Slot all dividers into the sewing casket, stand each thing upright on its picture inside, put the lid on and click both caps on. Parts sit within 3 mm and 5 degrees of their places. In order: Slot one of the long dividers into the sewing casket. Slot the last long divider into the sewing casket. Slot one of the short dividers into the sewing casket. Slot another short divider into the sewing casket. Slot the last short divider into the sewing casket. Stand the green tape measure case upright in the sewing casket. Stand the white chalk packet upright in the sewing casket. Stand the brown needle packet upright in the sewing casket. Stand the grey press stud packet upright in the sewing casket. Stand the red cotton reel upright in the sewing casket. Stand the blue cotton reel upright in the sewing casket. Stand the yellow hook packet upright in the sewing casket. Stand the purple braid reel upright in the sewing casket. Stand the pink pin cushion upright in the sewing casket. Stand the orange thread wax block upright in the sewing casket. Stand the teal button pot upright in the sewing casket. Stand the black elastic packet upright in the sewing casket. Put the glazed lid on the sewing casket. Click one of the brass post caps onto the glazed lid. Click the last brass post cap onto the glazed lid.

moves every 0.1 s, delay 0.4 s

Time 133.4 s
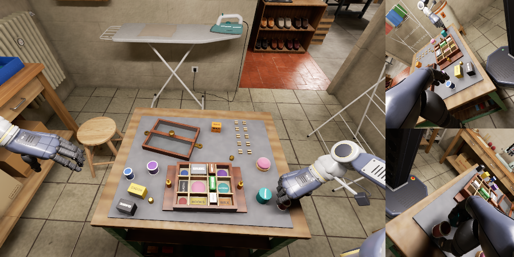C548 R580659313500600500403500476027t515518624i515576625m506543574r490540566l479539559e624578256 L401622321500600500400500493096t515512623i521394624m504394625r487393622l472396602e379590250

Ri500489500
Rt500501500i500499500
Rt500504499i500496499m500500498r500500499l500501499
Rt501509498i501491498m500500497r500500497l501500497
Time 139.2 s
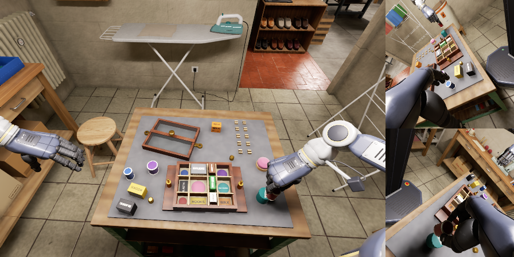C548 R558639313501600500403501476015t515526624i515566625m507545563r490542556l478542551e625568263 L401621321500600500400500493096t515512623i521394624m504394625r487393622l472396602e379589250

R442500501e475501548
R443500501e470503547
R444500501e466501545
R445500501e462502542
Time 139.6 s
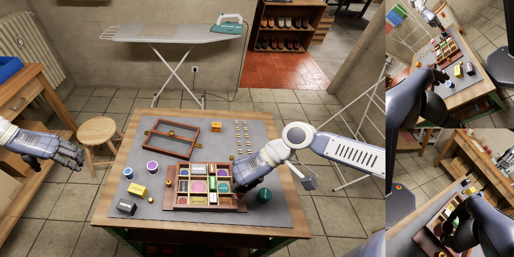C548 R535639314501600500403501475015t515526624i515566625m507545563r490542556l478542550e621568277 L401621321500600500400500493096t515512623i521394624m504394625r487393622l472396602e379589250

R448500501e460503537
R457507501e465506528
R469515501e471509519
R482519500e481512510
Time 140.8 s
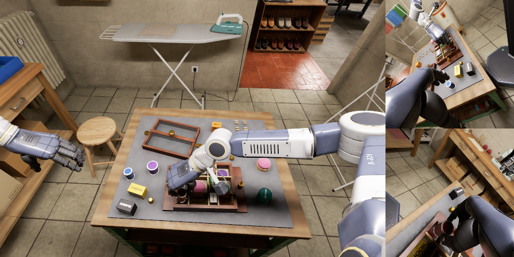C548 R491648315500600501403500476015t515526624i515566625m507545563r490542556l478542550e588574312 L401621321500600500400500493096t515512623i521394624m504394625r487393622l472396602e379590250

R502499499
hold
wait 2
R501501500
R502504500
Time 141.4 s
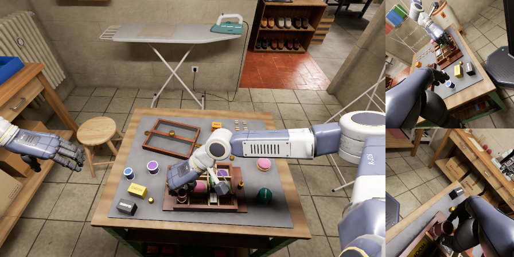C548 R491648315500600501403500476015t515526624i515566625m507545563r490542556l478542550e589574312 L401622321500600500400500493096t515512623i521394624m504394625r487393622l472396602e379590250

R502505500499500500500
R501505500
R500505499
R501505499
R501505499
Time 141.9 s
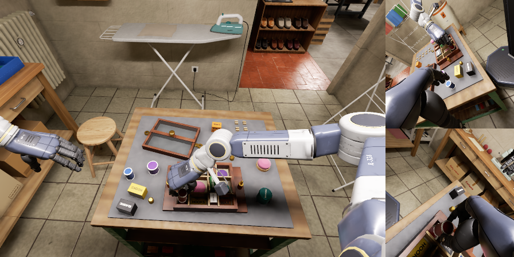C548 R492649315500600500403500476015t515526624i515566625m507545563r490542556l478542550e589575311 L401622321500600500400500493096t515512623i521394624m504394625r487393622l472396602e379590250

R501505499
R500505499
R501505499
R501505499t500514497r500501500
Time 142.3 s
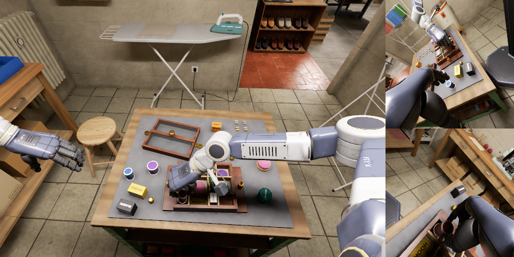C548 R492652315500600500403500476015t515526624i515566625m507545563r490542556l478542550e589577311 L401622321500600500400500493096t515512623i521394624m504394625r487393622l472396602e379590250

R501505499
R501505499
R501505499
R501505499
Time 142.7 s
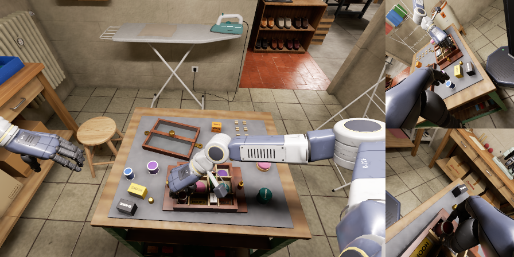C548 R491654315500600500403500476015t515526624i515566625m507545563r490542556l478542550e588579311 L401622321500600500400500493096t515512623i521394624m504394625r487393622l472396602e379590250

R501504499
hold
hold
Rt501513497i502488497
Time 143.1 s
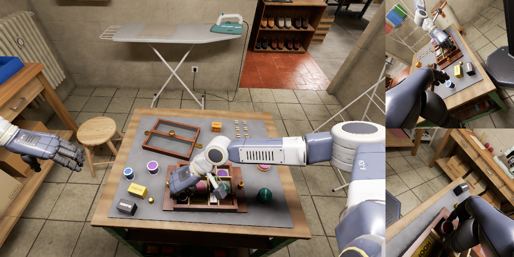C548 R491657315500600500403500476015t514526625i515566625m507545563r490543556l478542550e588581310 L401622321500600500400500493096t515512623i521394624m504394625r487393622l472396602e379590250

R501499499t500506499i501495499
Rt500499500i500501500
Rt500498500i500502500
Rt500497500i500502500
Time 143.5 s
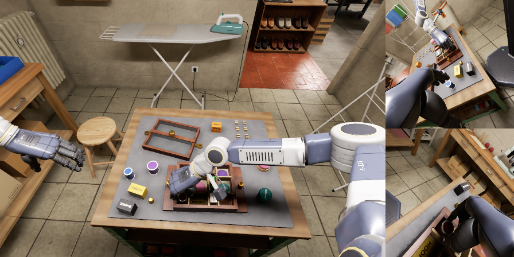C548 R491658315500600500403500476015t514526625i515566625m507545563r490543556l478542550e588581310 L401622321500600500400500493096t515512623i521394624m504394625r487393622l472396602e379590250

Rt500496500i500503500
Ri500504500m500499504r500499502l500499501
Rt501498500i500503500m500499506r500500504l501498505
Rm500500506r500499504l500498504
R501492499m499500506r500498506l500500505e500494502
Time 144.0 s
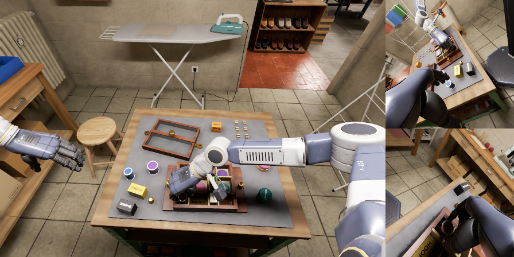C548 R491657315500600500403500476018t514524625i515569625m507545563r490543556l478542550e588581310 L401622321500600500400500493096t515512623i521394624m504394625r487393622l472396602e379590250

R500482499m499500505r500498505l500499504e502487503
R494474502500504501500m500500502r500499504l501499504e498482506
R486470506500510501500t500499500i500501500m500500502e493478509
R473477513500517500500t500497500i500503500m500500502r500500502
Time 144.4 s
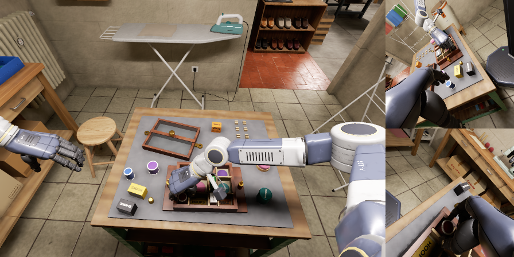C548 R491657315500600500403500476022t515521625i515572625m507544568r490543560l478540554e588581310 L401622321500600500400500493096t515512623i521394624m504394625r487393622l472396602e379590250

R461489519500523499500i500503500l500500501
R454497521500526500500
R452499522501527501500
R453499522501527501500
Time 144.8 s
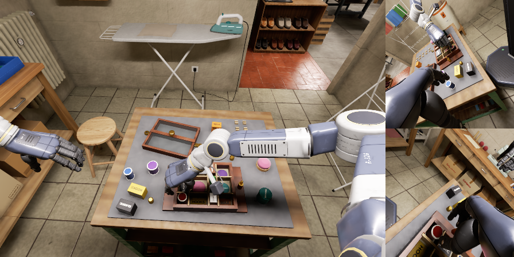C548 R488647317499600500401499483023t515521625i515573625m506544572r490541565l479539559e587573313 L401621321500600500400500493096t515512623i521394624m504394625r487393622l472396602e379590250

R454498522501527501500e452509506
R455499521500526500500e448508503
R455500521501526500500e445510498
R460506520501524500500e449511494
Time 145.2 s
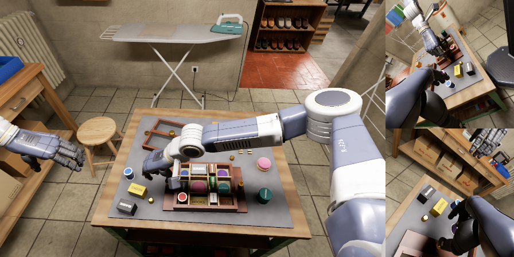C548 R469644326500600500402500520027t515518625i515576626m506543574r490540566l479539560e568567321 L401622321500600500400500493096t515512623i521394624m504394625r487393622l472396602e380590250

R468514516501519500500e456511491
R481519510501512500500
R493520504
R500515501
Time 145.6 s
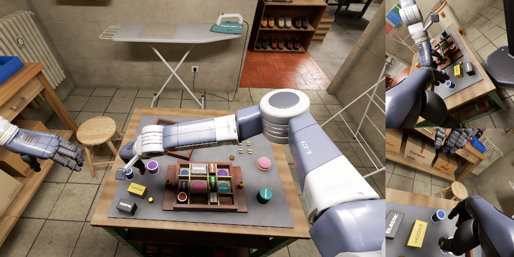C548 R448644336500600499418500557027t515518625i515576626m506543574r490540566l479539560e546570322 L401621321500600500400500493096t515512623i521394624m504394625r487393622l472396602e380589250

hold
hold
hold
R502508499
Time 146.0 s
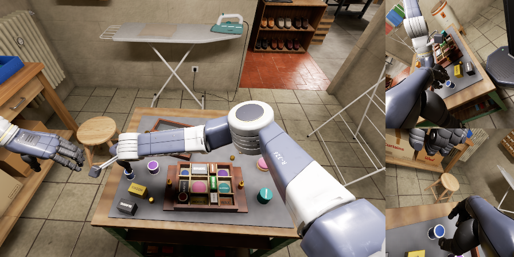C548 R438651341500600500430500572027t515518625i515576626m506543574r490540566l479539560e533575318 L401621321500600500400500493096t515512623i521394624m504394625r487393622l472396602e380589250

R503515499
R502516498
R502513499
R502507499
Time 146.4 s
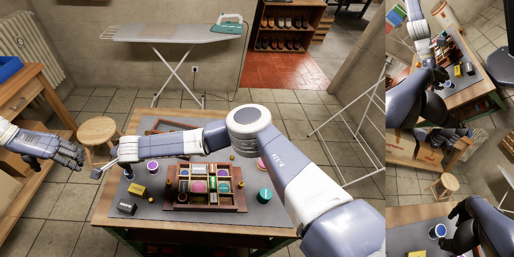C548 R437652341500600500430500572027t515518625i515576625m506543574r490540566l479539560e532576318 L401621321500600500400500493096t515512623i521394624m504394625r487393622l472396602e380589250

hold
R501499499
Rt500506500i500495500
Rt500512500i500488500
